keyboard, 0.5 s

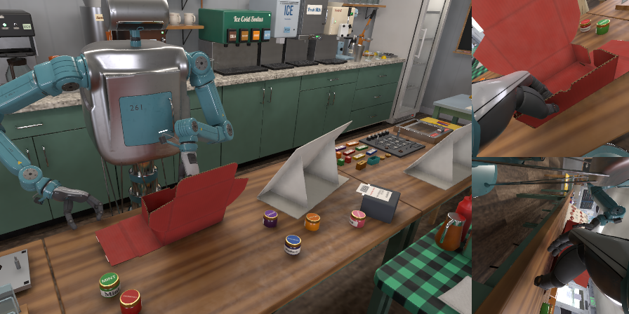R -468 680 876, 49 64 -59, 79 -6 61, 61, tips 15 9 125, 21 84 125, 5 84 125. L -166 623 1001, -30 95 -4, -60 -15 78, 0, tips 15 -41 124, 21 -52 125, 5 -53 125. Base. Camera 706, 2 44 90, 100 -4 0

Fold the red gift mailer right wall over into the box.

L> d11 r20 s10 i6 e1 j4
